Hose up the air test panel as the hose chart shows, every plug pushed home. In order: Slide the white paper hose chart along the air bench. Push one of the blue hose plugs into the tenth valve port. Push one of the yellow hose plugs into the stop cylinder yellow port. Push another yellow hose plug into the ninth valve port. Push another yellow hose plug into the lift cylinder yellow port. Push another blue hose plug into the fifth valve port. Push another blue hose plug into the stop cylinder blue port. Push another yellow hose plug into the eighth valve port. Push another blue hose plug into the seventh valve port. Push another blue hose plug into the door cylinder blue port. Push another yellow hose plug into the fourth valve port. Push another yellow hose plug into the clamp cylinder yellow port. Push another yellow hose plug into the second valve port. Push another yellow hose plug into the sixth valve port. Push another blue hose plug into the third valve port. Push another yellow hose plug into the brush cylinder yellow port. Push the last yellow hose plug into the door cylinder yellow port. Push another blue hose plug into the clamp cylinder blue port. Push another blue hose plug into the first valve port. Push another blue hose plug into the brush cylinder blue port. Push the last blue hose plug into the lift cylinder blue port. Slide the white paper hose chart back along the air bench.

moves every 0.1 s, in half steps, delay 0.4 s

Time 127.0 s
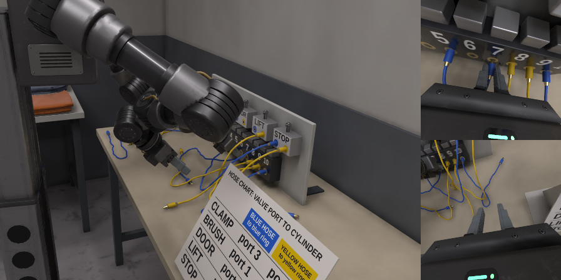C522 R485625505564571530543500410030e502561442 L533657599562573529542500409014e432596614

L519500510
L516500508
hold
hold
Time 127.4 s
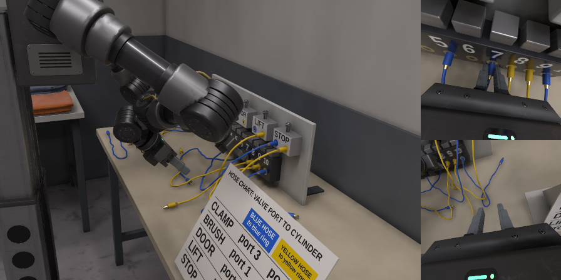C522 R484625505564571530543500410030e502561442 L534657600561574528542500409014e433596614

hold
L505500503
L498500499
L495498497
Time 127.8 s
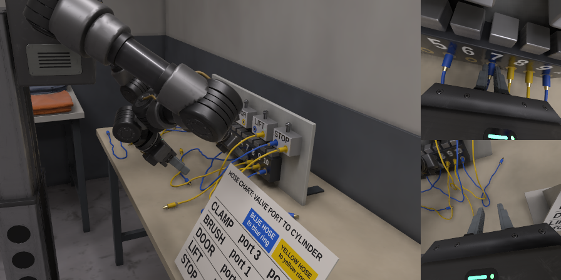C522 R484625505564571530543500410030e502561442 L535657600561574528542500409014e434596613

hold
hold
L498498499
hold
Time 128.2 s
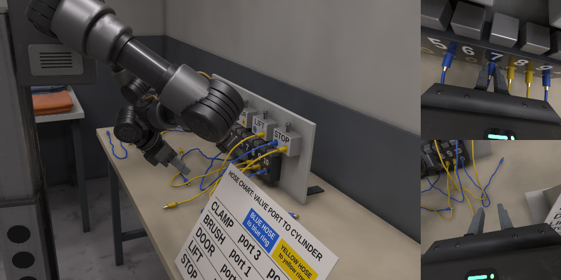C522 R485626505564571530543500410030e502561442 L535657600562573529542500409014e433596614

hold
hold
L498498499500500500516
hold
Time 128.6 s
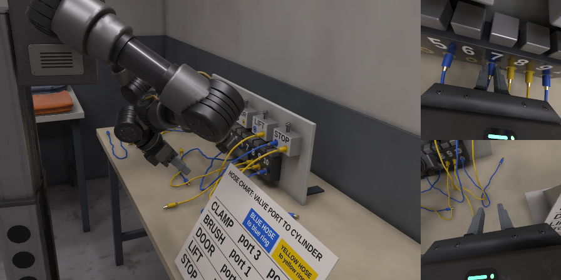C522 R485625505564571530543500410030e502561442 L535657600562573529542500409014e433596614

hold
hold
L498498500
L488484501
L473466500500504500500
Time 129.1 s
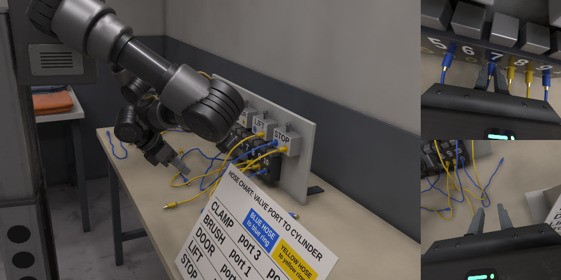C522 R485626505564571530543500410030e502561442 L535657600562573529542500409022e433596614

L455444501500510500500
L441424502500516500500
L435416502500524500500
L434420500499530502500
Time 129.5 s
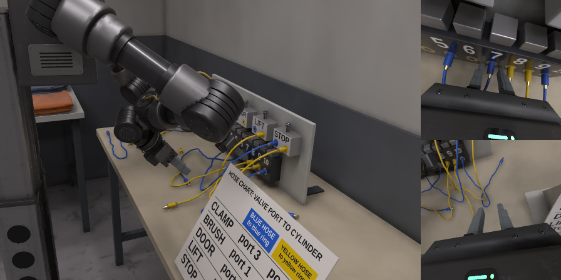C522 R485626505564571530543500410030e502561442 L533655600562573528542500409030e430596617

L444436499499530502500
L457452500500528500500e439514505
L469468499500524500500e455514493
L474478502500522500500e467516481
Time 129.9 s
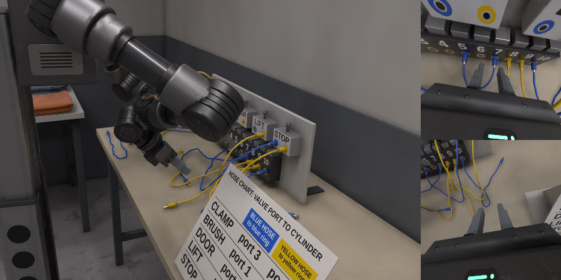C522 R485625505564571530543500410030e502561442 L522640600565573521531500405030e420597628

L476486502500524502500
L477490499500524502500
L475492498500528502500
L470492495500534500500
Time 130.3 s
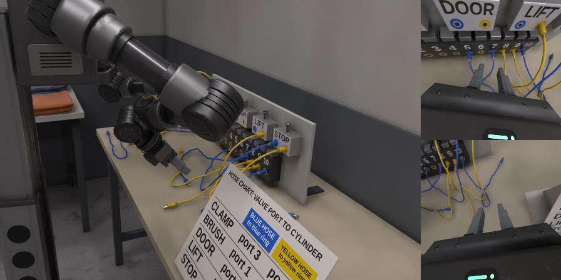C522 R485625505564571530543500410030e502561442 L511629599567574507510500401030e406600630

L458494490500546502500
L446500480499560504500
L434504467499566504500
L427508454501570504500e495466555
